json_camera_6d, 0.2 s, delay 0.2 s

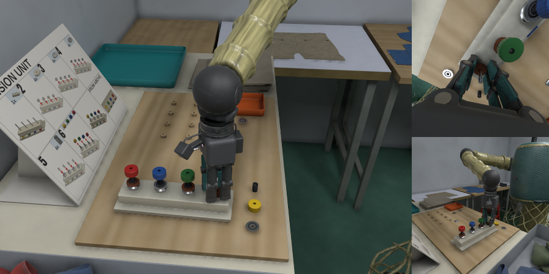R 21 105 812, 0 81 58, -23 -56 79, 25. Base. Camera 1426, 0 -81 -58
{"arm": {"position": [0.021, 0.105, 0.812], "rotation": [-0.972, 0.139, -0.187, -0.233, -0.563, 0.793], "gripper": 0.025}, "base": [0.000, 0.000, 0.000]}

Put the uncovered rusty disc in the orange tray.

{"arm": {"position": [0.021, 0.093, 0.803], "rotation": [-0.972, 0.138, -0.188, -0.233, -0.564, 0.792], "gripper": 0.019}, "base": [0.000, 0.000, 0.000]}
